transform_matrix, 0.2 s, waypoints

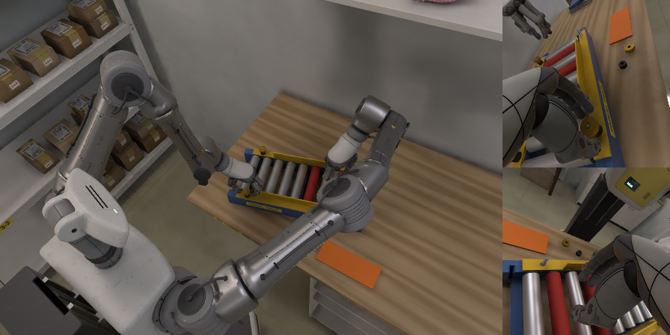R 665 -266 156, 0 0 -100, -94 34 0, 36, tips 14 24 134, 25 77 135, 7 76 135, -11 43 71. L 485 -14 94, 0 0 -100, -52 85 0, 39, tips 14 -23 134, 26 -78 135, 7 -78 135, -11 -44 70. Base. Camera 59 -505 1103, 41 43 -80, 59 -80 -12
right matrix: -0.336 -0.942 -0.001 0.665 -0.942 0.336 -0.001 -0.266 0.001 0.001 -1.000 0.156; gripper: 0.036; thumb: 0.014 0.024 0.134; index: 0.025 0.077 0.135; middle: 0.007 0.076 0.135; ring: -0.011 0.043 0.071
left matrix: -0.853 -0.522 -0.001 0.485 -0.522 0.853 -0.002 -0.014 0.001 -0.001 -1.000 0.094; gripper: 0.039; thumb: 0.014 -0.023 0.134; index: 0.026 -0.078 0.135; middle: 0.007 -0.078 0.135; ring: -0.011 -0.044 0.070
base: 0.000 0.000 0.000

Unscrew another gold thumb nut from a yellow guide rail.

right index: 0.026 0.077 0.135; ring: -0.011 0.043 0.070
left matrix: -0.933 -0.361 -0.002 0.484 -0.361 0.933 0.000 -0.014 0.002 0.001 -1.000 0.095; gripper: 0.038; thumb: 0.014 -0.022 0.134; index: 0.025 -0.078 0.135; middle: 0.007 -0.077 0.135; ring: -0.011 -0.044 0.071
